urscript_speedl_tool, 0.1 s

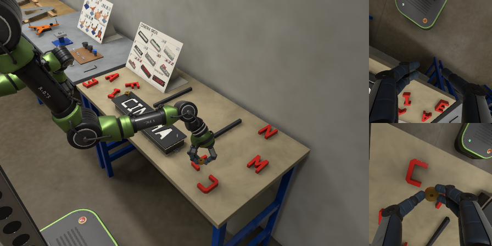R 66 855 794, 0 100 0, -93 0 38, 18, tips 0 -18 144, 12 17 145, -12 18 146. L -598 821 1199, 0 100 1, -93 0 38, 43, tips 0 30 145, 12 -30 146, -12 -30 147. Base. Camera 961, 0 64 77, 100 0 0

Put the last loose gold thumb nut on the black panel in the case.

speedl(in_tool([-0.191, 0.148, -0.044, 0.07, 0.02, -1.11]), a=5) # right
rq_move(248) # right
set_thumb([0.000, 0.000, 0.000]) # right
set_index([0.000, 0.000, 0.000]) # right
set_middle([0.000, 0.000, 0.000]) # right
speedl(in_tool([0.000, 0.000, 0.000, 0.00, 0.00, 0.00]), a=5) # left
rq_move(167) # left
set_thumb([0.000, 0.000, 0.000]) # left
set_index([0.000, 0.000, 0.000]) # left
set_middle([0.000, 0.000, 0.000]) # left
set_base([0.000, 0.000, 0.00])
